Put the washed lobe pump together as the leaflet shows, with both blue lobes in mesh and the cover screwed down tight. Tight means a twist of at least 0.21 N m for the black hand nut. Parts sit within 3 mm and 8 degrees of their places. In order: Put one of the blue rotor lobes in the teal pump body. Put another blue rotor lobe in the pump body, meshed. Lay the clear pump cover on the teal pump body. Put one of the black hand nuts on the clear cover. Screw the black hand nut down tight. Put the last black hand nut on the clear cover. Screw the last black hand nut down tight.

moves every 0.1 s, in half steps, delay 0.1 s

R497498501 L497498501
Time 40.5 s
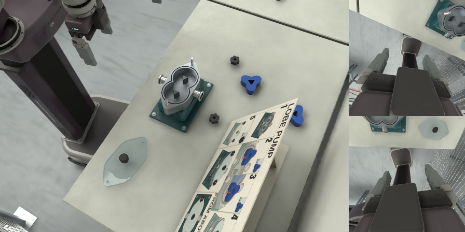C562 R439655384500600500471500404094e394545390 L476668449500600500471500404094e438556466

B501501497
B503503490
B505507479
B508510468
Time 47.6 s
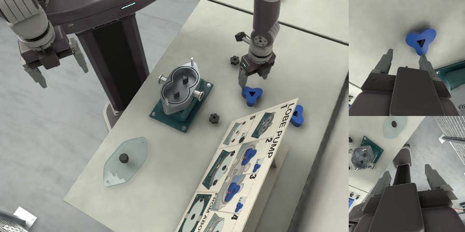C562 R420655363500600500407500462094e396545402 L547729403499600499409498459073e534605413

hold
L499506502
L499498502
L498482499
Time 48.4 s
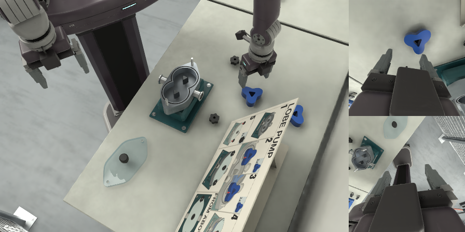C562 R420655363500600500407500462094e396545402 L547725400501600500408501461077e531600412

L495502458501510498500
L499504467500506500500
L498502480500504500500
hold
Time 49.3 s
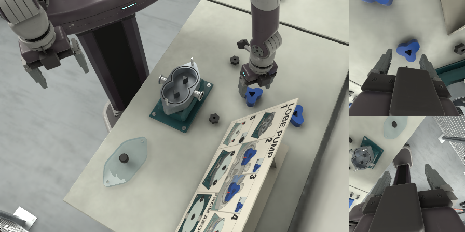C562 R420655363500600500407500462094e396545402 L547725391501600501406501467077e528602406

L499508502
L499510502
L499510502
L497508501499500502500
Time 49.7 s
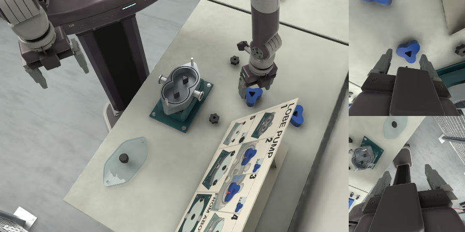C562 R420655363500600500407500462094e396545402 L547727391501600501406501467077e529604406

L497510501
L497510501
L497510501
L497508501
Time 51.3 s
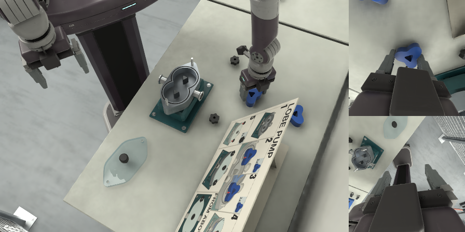C562 R420655363500600500407500462094e396545402 L547732391500600500406500467062e530608406

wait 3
L497492501
L497486501
L497474501
L497462501
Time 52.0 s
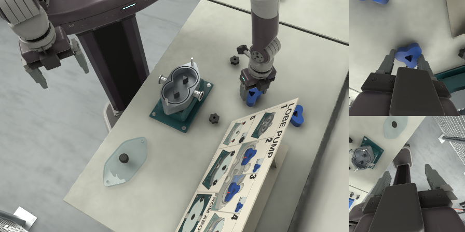C562 R420655363500600500407500462094e396545402 L547731391500600500406500467062e530607406

L497450501500502500500
L496440502500504500500
L495426504500508500500
L494416506500510500500
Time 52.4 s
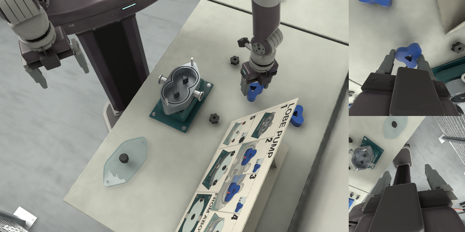C562 R420655363500600500407500462094e396545402 L546721391500600500405500468062e528599407

L485410505502512501500
L472408504502512501500
L451420504502514501500
L433436507499514502500
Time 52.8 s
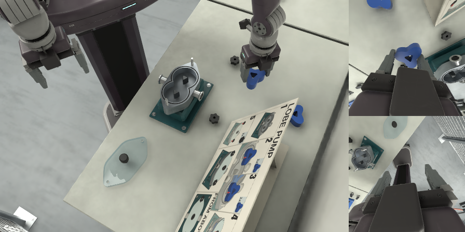C562 R420655363500600500407500462094e396545402 L544703392501600500403501476062e522582411

L416456509499514502500
L406472510501514503500
L403486511502514501500
L401494511502514501500
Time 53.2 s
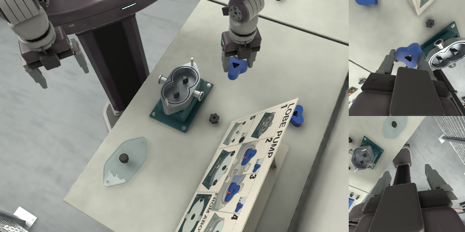C562 R420655363500600500407500462094e396545402 L528694393501600500401501486062e510571412

L401498511499514502500
L401500511499512502500
L404504513501508503500
L412510511501506503500
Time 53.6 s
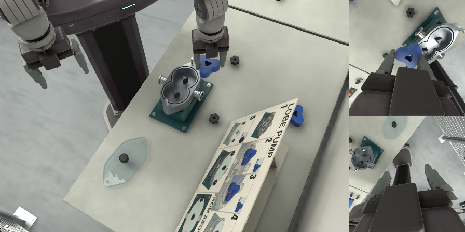C562 R420655363500600500407500462094e396545402 L507693395501600500400501495062e499568410

L432522509
Re500498500 L452532507e470530485
Re500496500 L475536504e480536498
Re501496498 L490534501e490536506
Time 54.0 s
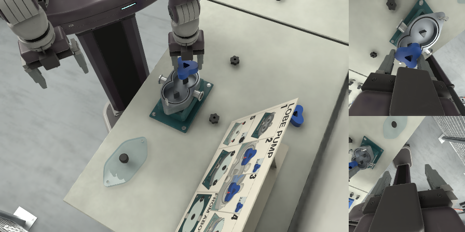C562 R420655363500600500407500462094e396545402 L493698397500600500400500498062e490571405

L497524501e495526504
Re499500502 L499512502e497516505
L499504502
hold
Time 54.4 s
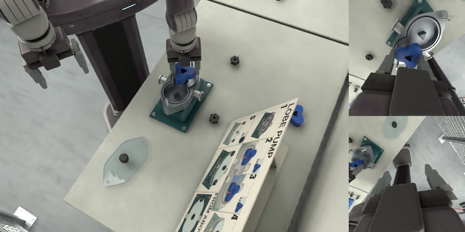C562 R420655363500600500407500462094e396545402 L492704397500600500400500498062e489577405

hold
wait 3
L501500503
hold
hold
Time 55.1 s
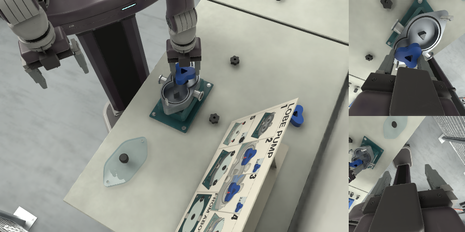C562 R420655363500600500407500462094e396545402 L492704397500600500400500498062e489578406

hold
L501502503
L500508504
L500510504498498499500
L501508503
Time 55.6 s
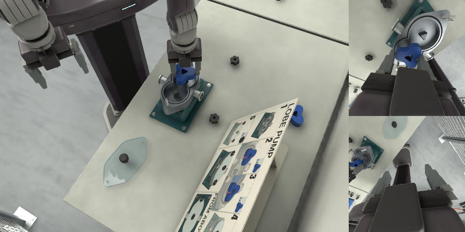C562 R420655363500600500407500462094e396545402 L492705397500600500400500498062e489579406

L501504503
hold
hold
hold
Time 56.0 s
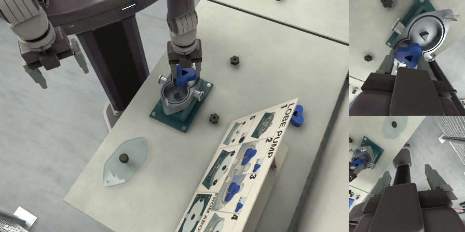C562 R420655363500600500407500462094e396545402 L492706397500600499400500497062e489580406

L499500502
L499504502
L499508502
L499510502
L499510502
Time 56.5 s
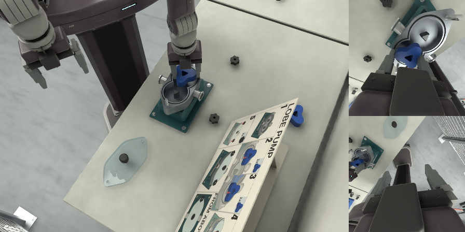C562 R420655363500600500407500462094e396545402 L492708397500600500400500497062e489581406

L499508502
L499504502
hold
hold
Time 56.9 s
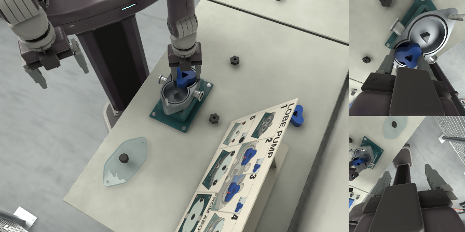C562 R420655363500600500407500462094e396545402 L492710397500600499400500497062e489583406

L499498502500500500515
hold
hold
hold
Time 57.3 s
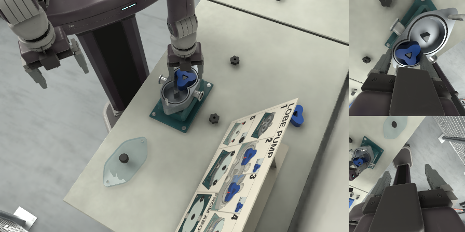C562 R420655363500600500407500462094e396545402 L492710397500600500400500497077e489583406

hold
hold
L499494502
L499490502
L499484502
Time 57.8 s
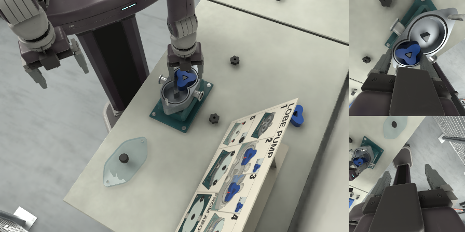C562 R420655363500600500407500462094e396545402 L492709397500600500400500497077e489583406

L500476504
Re500498500 L501466503e503468499
Re498498499 L504462500e506464494
Re499500502 L522466494e521468492
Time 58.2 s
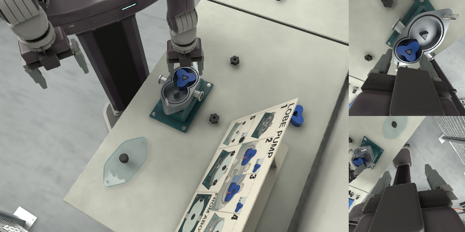C562 R420655363500600500407500462094e396545401 L492705397500600499400500497077e489578407

L541474489e533478499
L559484486e540492507
L570494483500496500504
L577502483500484500500
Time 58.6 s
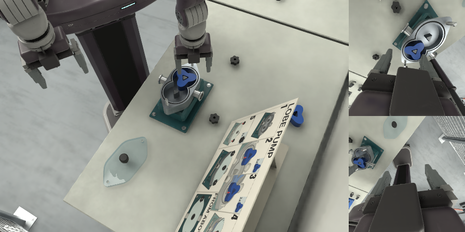C562 R420655363500600500407500462094e396545401 L500699395500600499400500497077e495573407

L581506480500474500500
L584508480501468498500
L582508479501466498500
L585508478501466498500
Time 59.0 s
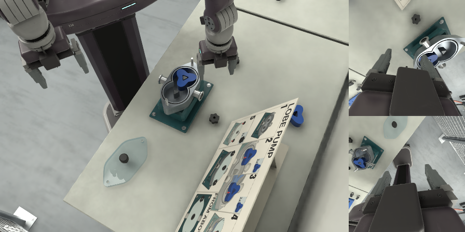C562 R420655363500600500407500462094e396545401 L517700391499600500402499481081e505576408

L584508480501466498500
L584508480499466497500
L584508480499466497500
L584508480499466497500
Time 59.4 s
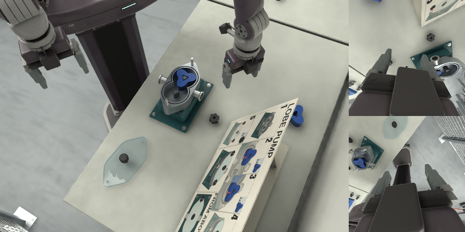C562 R420655363500600500407500462094e396545402 L534702386499600500409499457081e515582408

L585508478501466498500
L586508476500466500500
L583510477498466499500
L582514479499466497500
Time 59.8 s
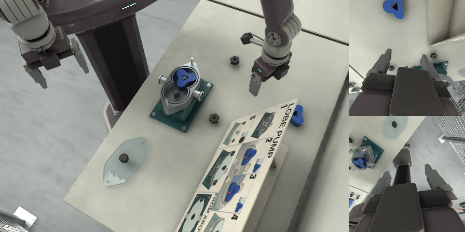C562 R420655363500600500407500462094e396545402 L552704381499600500422499437081e524589408

L578520478499468497500
L569530478499478497500
L559538479
L543544481
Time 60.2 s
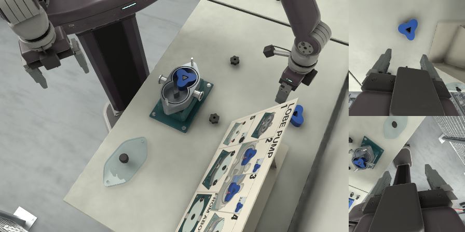C562 R420655363500600500407500462094e396545402 L569708377499600500438499422081e531601407

L528548484
L517546487
L509540489
L505534491
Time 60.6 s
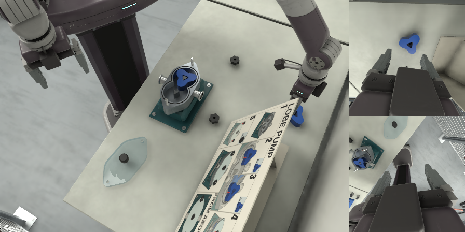C562 R420655363500600500407500462094e396545402 L576718373499600500438500421081e535616406

L504526493
L502516497
L502508497
hold
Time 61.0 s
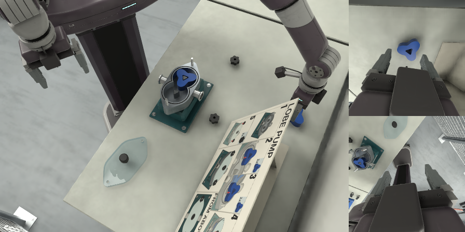C562 R420655363500600500407500462094e396545402 L578724372499600500438500421081e535624406

hold
hold
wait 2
L496498500
hold
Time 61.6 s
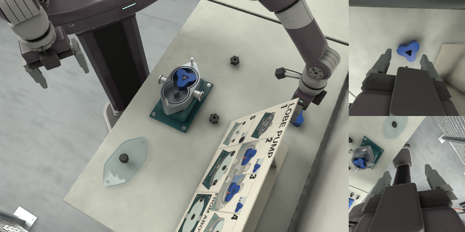C562 R420655363500600500407500462094e396545402 L578725372500600500438500421081e535624406

hold
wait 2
L497504501
L497508501
L498510503
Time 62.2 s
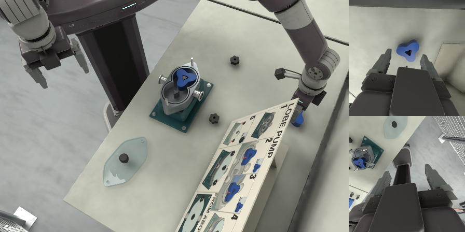C562 R420655363500600500407500462094e396545402 L578725371500600500438500421081e535625405

L499508502
L497508501
L497508501
L499508502
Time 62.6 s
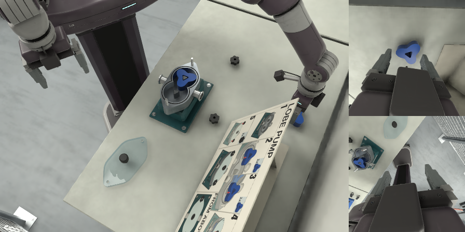C562 R420655363500600500407500462094e396545402 L578728371500600500438500421081e535627405

L499510502
L497510501
L497508501
L496508502
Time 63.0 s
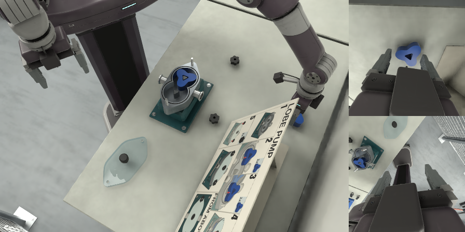C562 R420655363500600500407500462094e396545402 L578730371500600500438500421081e535630406

hold
hold
hold
L497498501500498500460
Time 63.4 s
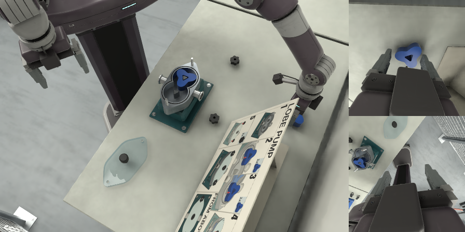C562 R420655363500600500407500462094e396545402 L578732372500600500438500421081e535631406

L497498501500498500460
L497496501500500500460
L497496501500502500490
L499496502500500500490
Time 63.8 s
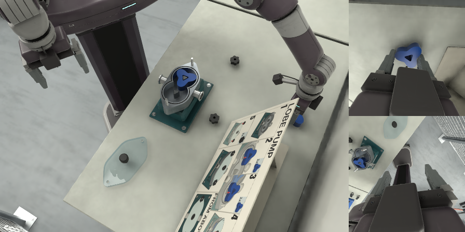C562 R420655363500600500407500462094e396545402 L578732372500600500439500421062e535632406

L499496502500500500490
hold
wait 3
L497494501
L497488501
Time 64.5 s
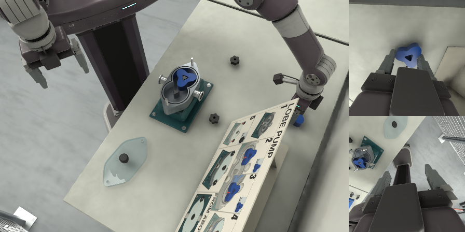C562 R420655363500600500407500462094e396545402 L578732372499600500438500421062e535632406

L495480501
L494474503
L495464504
L495456504
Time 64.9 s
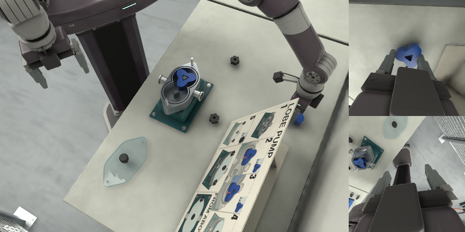C562 R420655363500600500407500462094e396545402 L577729372500600500438500421062e535628406

L493446505
L488440505
L479434508
L467430513
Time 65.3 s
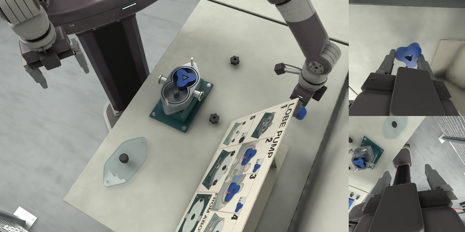C562 R420655363500600500407500462094e396545402 L577720372500600500438500421062e534617406

L448434521
L433440528
L423450532502506501500
L418456533502516501500
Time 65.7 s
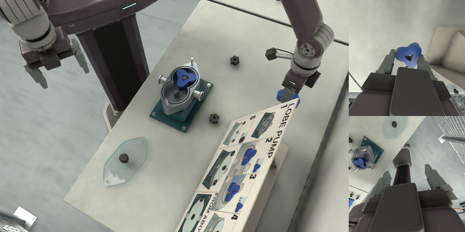C562 R420655363500600500407500462094e396545402 L567706376500600500438500421062e530598407

L417464530502524501500
L416466529501530503500
L411468525501534503500
L411472522502536501500
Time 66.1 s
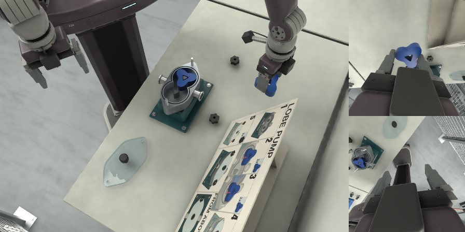C562 R420655363500600500407500462094e396545401 L550698382501600500427500432061e520584410

L408478518502536501500
L404482513500536500500
L404488509499534502500
L403494503501534503500
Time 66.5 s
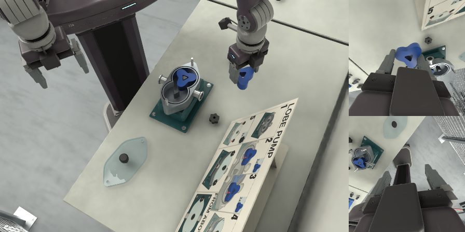C562 R420655363500600500407500462094e396545401 L532693385501600500412501453061e510574411

L405498500501534503500
L406498498500536500500
L406500498500536500500
L407500496499534502500
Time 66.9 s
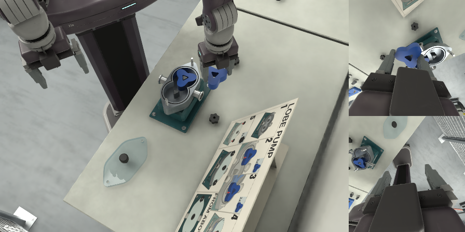C562 R420655363500600500407500462094e396545401 L512693385501600500403501476062e498571409

L410502499501526503500
L419506499499518502500
L428514500
L440520500499504502500
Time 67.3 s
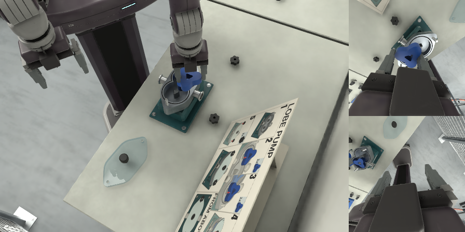C562 R420655363500600500407500462094e396545401 L494693384501600500400501495062e487570406

L461528500
L478534501
L490532501
L495526501
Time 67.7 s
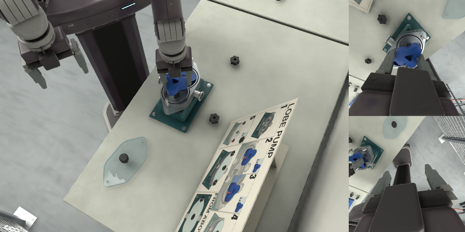C562 R420655363500600500407500462094e396545401 L485699384501600500400501497062e482575402

L497516501
L499508502500500500500
L499502502
L499500502
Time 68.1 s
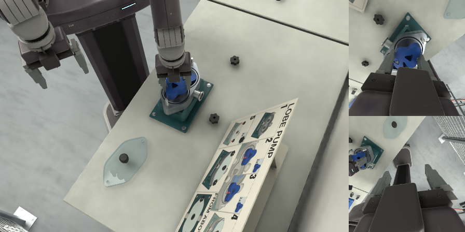C562 R420655363500600500407500462094e396545401 L485704384500600500400500497062e482578399

hold
hold
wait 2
L500498504
hold
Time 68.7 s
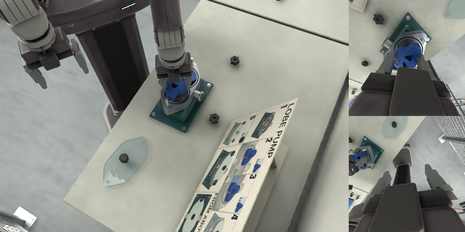C562 R420655363500600500407500462094e396545401 L485704384500600500400500497062e482578399

L501498503
L501498503
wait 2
L499502502
L501508503
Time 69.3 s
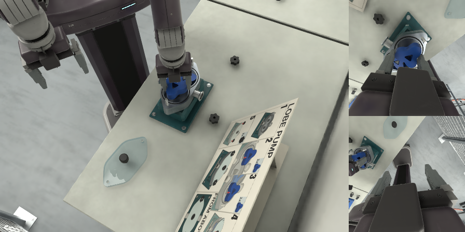C562 R420655363500600500407500462094e396545401 L485704384500600500400500497062e482578399

L501510503
L501508503
hold
hold
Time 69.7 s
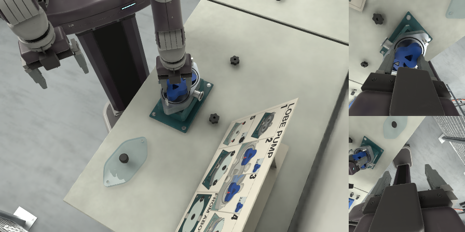C562 R420655363500600500407500462094e396545401 L485706384500600500400500497062e482580398

hold
L499498502
hold
L500500500
L499502502
L499504502
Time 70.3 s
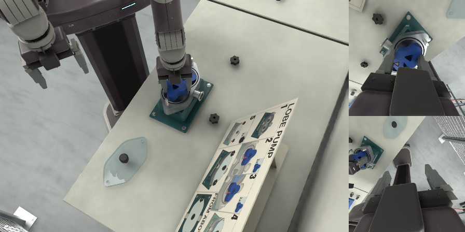C562 R420655363500600500407500462094e396545401 L485706384500600500400500497062e482581398

L499504502
L499506502
L499508502
L498508503
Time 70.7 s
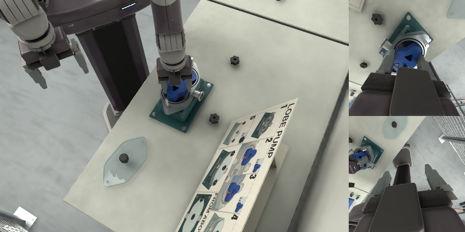C562 R420655363500600500407500462094e396545401 L485708384500600500400500497062e482582397

L498508503
L499506502
hold
hold
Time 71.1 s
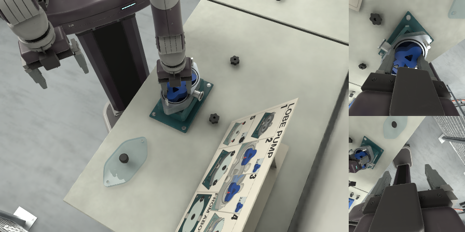C562 R420655363500600500407500462094e396545401 L485710384500600500400500497062e482584396

hold
L499498502500500500514
L499498502500500500513
hold
hold
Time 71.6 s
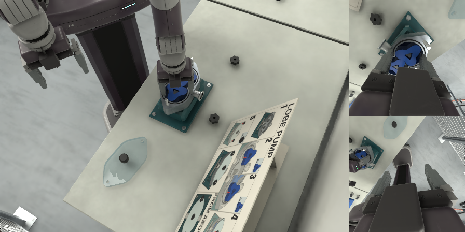C562 R420655363500600500407500462094e396545401 L485710384500600500400500497074e482584396

hold
hold
L501496503
L501494503
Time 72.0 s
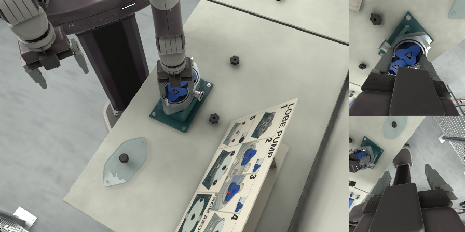C562 R420655363500600500407500462094e396545401 L485710384500600500400500497075e482584396

L499488502
L499484502
L498478503
L500474504
